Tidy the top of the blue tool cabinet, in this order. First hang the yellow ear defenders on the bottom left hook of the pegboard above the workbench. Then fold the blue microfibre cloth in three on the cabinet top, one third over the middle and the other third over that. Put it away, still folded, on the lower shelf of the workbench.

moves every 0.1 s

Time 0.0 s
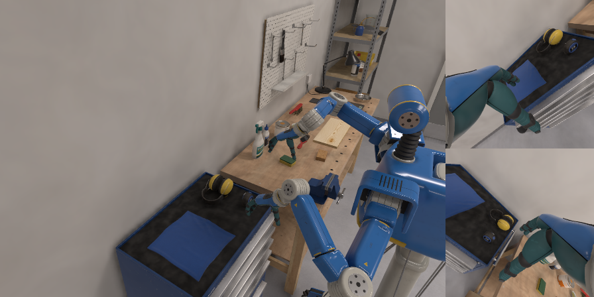C532 R571691547500600500414500552096t515488623i521606624m504606625e641653603 L543712466500600500586500448096t515512623i521394624m504394625e596700386

R502499500t500501500i500499500m500499500 L502498500t500499500i500501500m500501500
R505499504t500512501i500488501m500488500 L498501507500501500500t500489501i500512501m500512500
R511499509t500511501i500487501 L492506518500502500500i500513501
R519498518t500514501i500487501m500488500 L484513535500504500500t500486501i500513500m500512500
R526499525t500513500i500488500m500488500 L478519549500506500500t500487500i500512500m500512500e465501531
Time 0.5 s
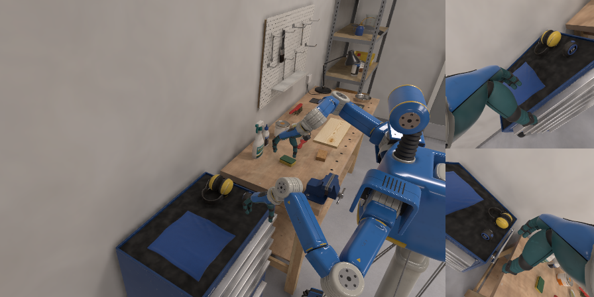C532 R576691551500600500414500552075t515502625i521591626m504593625e645653606 L539716474501600500584499445075t515498624i521410625m504407625e591699389

R530499530t500512500i500489500m500488500 L473522558500508501500t500487500i500512500m500512500e461512543
R531499531t500512500i500490500m500488500 L472523561500508501500t500488500i500512500m500512500
R531499530t500511500i500489500m500488500 L471524561501508501500t500488500i500512500m500512500
R531498528t500501500i500498500m500496500 L472524560501508501500t500490500i500505500m500510500
R528499524t500507499i500494499m500497499 L472524559501508501500t500498500i500504500m500505500
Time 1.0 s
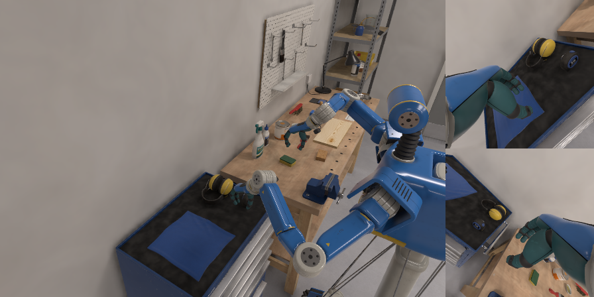C532 R590691565500600500414500552047t515515625i521577626m504577625e662654617 L524728503501600500576499435040t515481624i521426625m504426625e574706412

R522498518t500503500i500496500m500496500 L474522556501507501500t500498500i500502500m500503500
R515499513m500495500 L474522554501507501500t500498500i500503500
R511498510t500502500i500498500m500499500 L475522552500506501500t500491498i500507499m500504499
R510499509t501514498i500491498m500496499 L475521552500506501500t500497500i500503500m500502500
R510499508t500501500i500499500m500499500 L475521552501506501500t500501500i500498500m500499500
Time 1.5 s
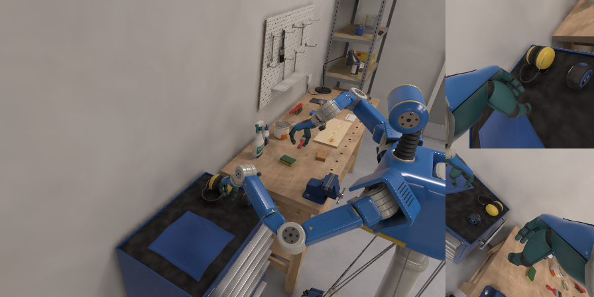C532 R596691571500600500414500552034t515522624i521570625m504574625e673654621 L512738527501600499569499428030t515476624i521431625m504429625e566710438

R511499508t500507499i500496499m500496500 L475520552501506501500
R510498508t499494501i500505501m500501501 L476520551501505501500m500499500
R509498507 L479518546501505501500
R507499506 L484515536501504501500
R505499503t500498500 L490509522
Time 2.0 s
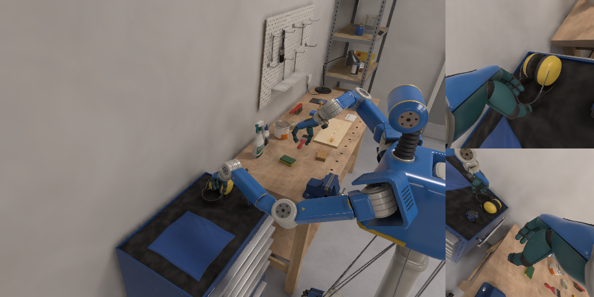C532 R600691575500600500414500552036t515521624i521572626m504573626e679654622 L500749551501600500562499421037t515479624i521427625m504427625e565707465

L496503509
R502498498
hold
hold
hold
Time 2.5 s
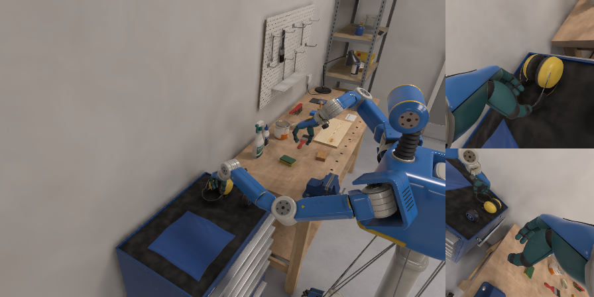C532 R601691575500600500414500552036t515521624i521572626m504573626e680654623 L499749552500600500562500421037t515479624i521427625m504427625e566706468

hold
R501498499 L502498499
L502497499
hold
R501498499
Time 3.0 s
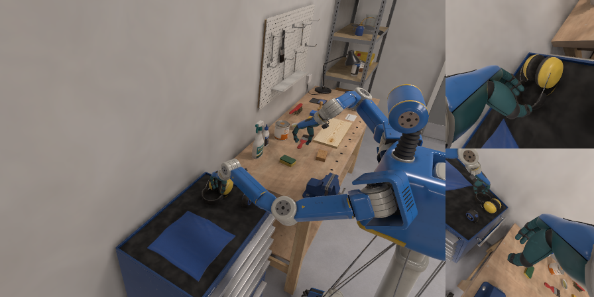C532 R601691575500600500414500552036t515521624i521572626m504573626e680654623 L499749552500600500562500421037t515479624i521427625m504427625e565706468

hold
hold
L501504499
L502511499
L502521499
L501525499
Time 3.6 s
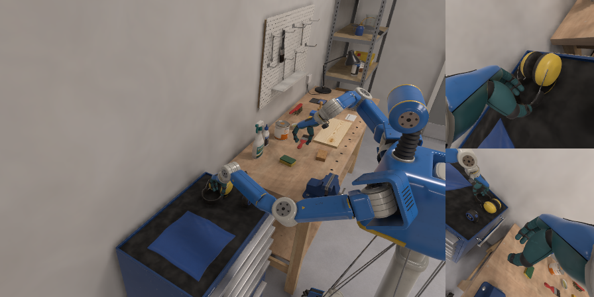C532 R601691575500600500414500552036t515521624i521572626m504573626e680654623 L499755552500600500562500421037t515479624i521427625m504427625e566708469

L501526499
L501522499
L501518499
L502516499
L502513499
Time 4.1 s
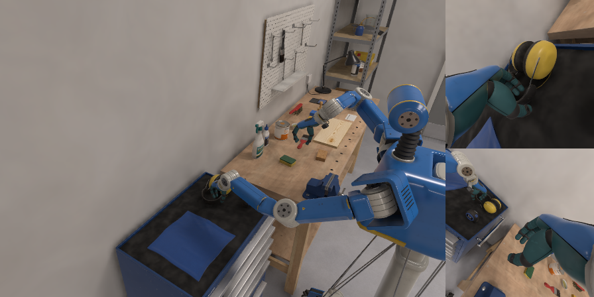C532 R601691575500600500414500552036t515521624i521572626m504573626e680654623 L499765552500600500562500421037t515479624i521427625m504427625e569711471

L501510499
L501505499
hold
hold
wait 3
Lt500495500i500505500m500505500
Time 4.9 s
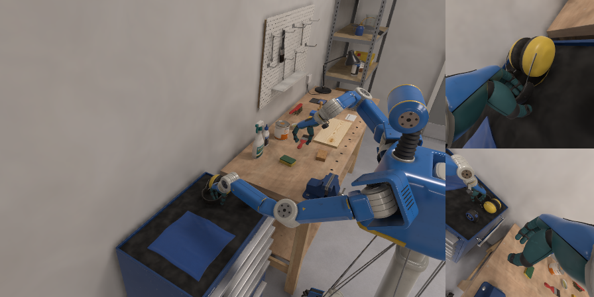C532 R601691575500600500414500552036t515521624i521572626m504573626e680654623 L499768552500600500562500421037t515479624i521427625m504427625e569712472

hold
Lm500505500
Lt500496500i500505500m500505500
Lm500505500
Lt500496500i500505500m500505500
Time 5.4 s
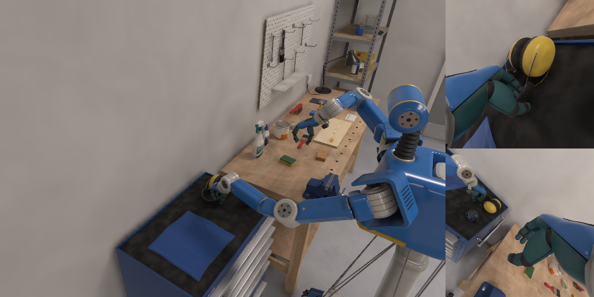C532 R601691575500600500414500552036t515521624i521572626m504573626e680654623 L499768552500600500562500421024t515473624i521434625m504434625e569712472

Lt500496500i500505500m500505500
Lt500496500i500505500m500505500
Lt500496500i500505500m500505500
Lt500496500i500505500m500505500
Lt500496500i500505500m500505500
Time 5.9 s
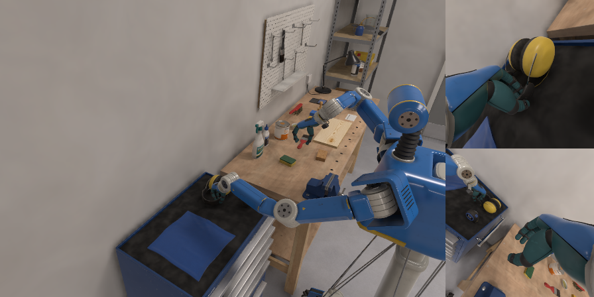C532 R601691575500600500414500552036t515521624i521572626m504573626e680654623 L499768552500600500562500421010t516467624i521442625m504442626e569712472

Lt500498500i500505500m500501500
Lt500501500i500506500
Lt500494498i500504498m500503498
Lt501483494i499509495m500507497
Lt502480493i499509495m500507497
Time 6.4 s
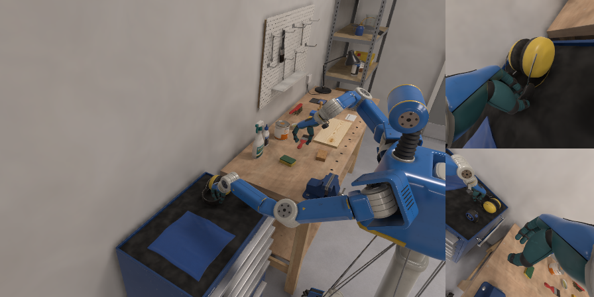C532 R601691575500600500414500552036t515521624i521572626m504573626e680654623 L499768552500600500562500421006t515467624i521446625m504444625e569712472

Lt502478492i499512495m500507497
Lt502478492m500508497
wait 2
Lt503477491i499513494m501509496
L501497499499500500500t503472488i499516492m501510495
L500492499496501503500t504470486i499518491m501511494
L500485500491502506500t502476491i498514494m501509496
